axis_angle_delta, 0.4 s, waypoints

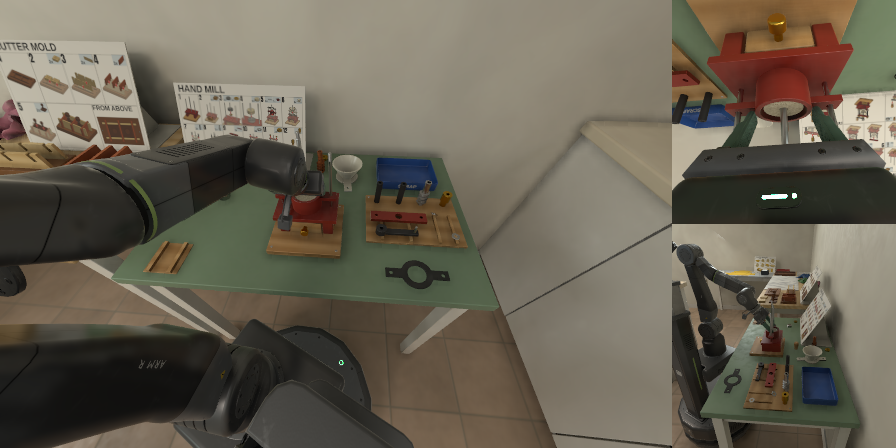R 147 -411 136, 26 -58 -77, 91 42 0, 79. Base. Head -61 50. Camera -133 -68 526, 31 -56 -77, -88 -48 0

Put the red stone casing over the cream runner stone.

position: 0.0 0.1 -0.1; rotation: 0.64 -0.74 -0.21 0.2; gripper: 9.4
base: 0.0 0.0 0.0
